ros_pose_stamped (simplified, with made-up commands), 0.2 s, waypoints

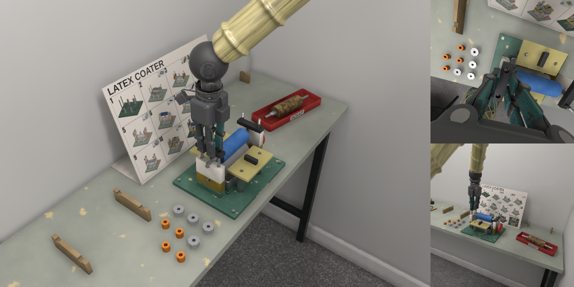R 721 -291 176, 0 0 -100, -27 -96 0, 19. Base. Camera 432 397 792, 29 -72 -63, -93 -37 0
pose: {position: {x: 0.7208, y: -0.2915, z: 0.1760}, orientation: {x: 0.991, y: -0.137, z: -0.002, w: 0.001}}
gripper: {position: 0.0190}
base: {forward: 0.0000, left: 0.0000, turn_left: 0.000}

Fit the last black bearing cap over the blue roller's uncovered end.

pose: {position: {x: 0.7209, y: -0.2919, z: 0.1582}, orientation: {x: 0.991, y: -0.137, z: 0.000, w: 0.001}}
gripper: {position: 0.0002}
base: {forward: 0.0000, left: 0.0000, turn_left: 0.001}
